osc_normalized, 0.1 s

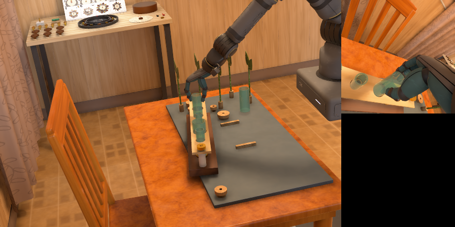R 554 -18 165, 4 3 -100, 85 -53 2, 27, tips 13 18 104, 18 58 106, 3 57 105. Base. Camera 752 1483 845, -6 -90 -43, -99 12 -11

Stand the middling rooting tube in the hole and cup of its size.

[0.001, -0.003, -0.024, 0.000, 0.000, 0.000, 0.71, 0.000, 0.000, 0.000, 0.000, 0.000, 0.000, 0.000, 0.000, 0.000, 0.000, 0.000, 0.000]
